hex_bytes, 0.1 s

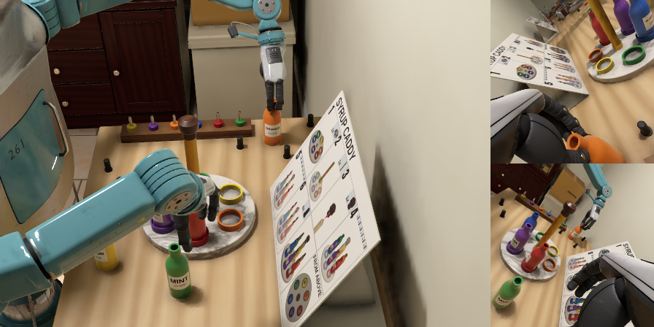R -108 779 773, 0 100 0, 33 0 94, 59, tips 15 10 124, 21 84 125, 4 84 125. L 32 908 1317, 0 100 0, -20 0 98, 14, tips 15 -31 124, 24 -60 126, 6 -61 125. Base. Camera 1026, -2 64 77, 100 4 0

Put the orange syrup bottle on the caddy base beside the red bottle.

80080080080080080060A80080080080080080080080080080D7FE7CB800800800FFF800800800800800800800800800800800800
